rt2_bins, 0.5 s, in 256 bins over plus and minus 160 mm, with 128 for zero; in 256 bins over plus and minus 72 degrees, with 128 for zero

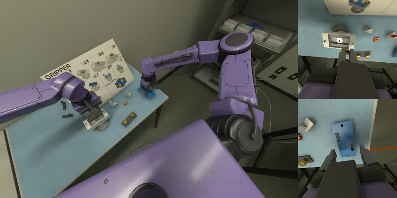R 473 -203 52, 0 0 -100, 38 -92 0, 76. L 414 115 142, 0 -1 -100, 22 -98 1, 14. Camera 110 -29 627, 45 -22 -86, -44 -90 0

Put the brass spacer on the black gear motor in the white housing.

0 128 128 128 128 128 128 49 129 138 90 127 128 132 255
